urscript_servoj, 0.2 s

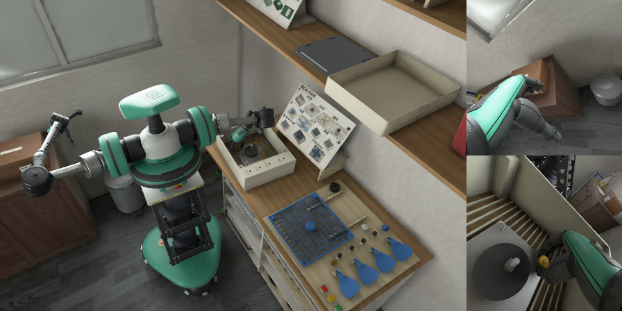R joints 83 111 -118 101 124 -69 -128, 166 -475 808, 0 0 -100, -14 99 0, 16, tips 16 31 124, 24 61 125, 6 64 125, -10 40 62, -21 39 56. L joints 65 113 -49 136 77 -69 58, 365 404 1096, 0 0 -100, -91 -42 0, 96, tips 15 12 123, 21 -106 124, 4 -106 125, -13 -107 122, -28 -104 102. Torso joints 289. Base. Camera -1059 148 2271, 60 -29 -74, -43 -90 -1
servoj([1.4456, 1.9389, -2.0626, 1.7644, 2.1659, -1.1973, -2.2319]) # right
rq_move(211) # right
set_thumb([0.016, 0.031, 0.124]) # right
set_index([0.024, 0.061, 0.125]) # right
set_middle([0.006, 0.064, 0.125]) # right
set_ring([-0.010, 0.040, 0.062]) # right
set_little([-0.021, 0.039, 0.056]) # right
servoj([1.1350, 1.9798, -0.8478, 2.3763, 1.3469, -1.2111, 1.0043]) # left
rq_move(0) # left
set_thumb([0.015, 0.012, 0.123]) # left
set_index([0.021, -0.106, 0.124]) # left
set_middle([0.004, -0.106, 0.125]) # left
set_ring([-0.013, -0.107, 0.122]) # left
set_little([-0.028, -0.104, 0.102]) # left
set_torso([0.289])
set_base([0.000, 0.000, 0.0000])

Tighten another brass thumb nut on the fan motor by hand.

servoj([1.4417, 2.0881, -2.0956, 1.8389, 2.2911, -0.9635, -1.9993]) # right
rq_move(251) # right
set_thumb([0.018, 0.059, 0.113]) # right
set_index([0.021, 0.047, 0.119]) # right
set_middle([0.005, 0.049, 0.118]) # right
set_ring([-0.010, 0.040, 0.060]) # right
set_little([-0.021, 0.039, 0.054]) # right
servoj([1.1349, 1.9794, -0.8478, 2.3753, 1.3466, -1.2111, 1.0038]) # left
set_base([0.000, 0.000, 0.0001])
